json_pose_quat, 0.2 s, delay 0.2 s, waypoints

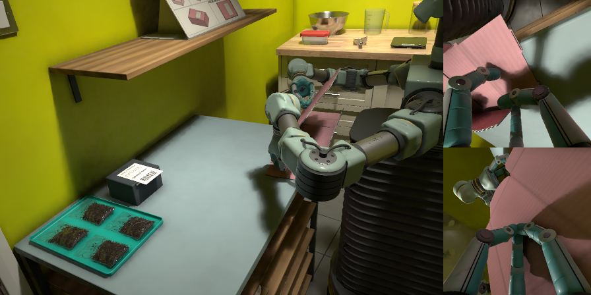R 418 -31 923, -42 88 -24, -71 -48 -52, 0, tips 0 -5 146, 6 2 146, -4 3 147. L 392 258 813, 3 -21 -98, -7 97 -21, 49, tips 0 -21 116, 31 -19 145, -32 -22 147. Base. Camera 87 1147 1413, 45 -75 -48, -88 -47 -8
{"right": {"position": [0.418, -0.031, 0.923], "rotation": [0.460, -0.757, 0.219, 0.409], "gripper": 0.000, "thumb": [0.000, -0.005, 0.146], "index": [0.006, 0.002, 0.146], "middle": [-0.004, 0.003, 0.147]}, "left": {"position": [0.392, 0.258, 0.813], "rotation": [0.010, -0.036, 0.993, -0.108], "gripper": 0.049, "thumb": [0.000, -0.021, 0.116], "index": [0.031, -0.019, 0.145], "middle": [-0.032, -0.022, 0.147]}, "base": [0.000, 0.000, 0.000]}

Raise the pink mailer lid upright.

{"right": {"position": [0.475, -0.043, 0.936], "rotation": [0.398, -0.652, 0.325, 0.557], "gripper": 0.049, "thumb": [0.000, 0.024, 0.123], "index": [-0.031, -0.018, 0.109], "middle": [0.033, -0.019, 0.107]}, "left": {"position": [0.391, 0.258, 0.805], "rotation": [0.005, -0.037, 0.994, -0.101], "thumb": [0.000, -0.021, 0.117], "index": [0.031, -0.019, 0.146], "middle": [-0.034, -0.019, 0.147]}}
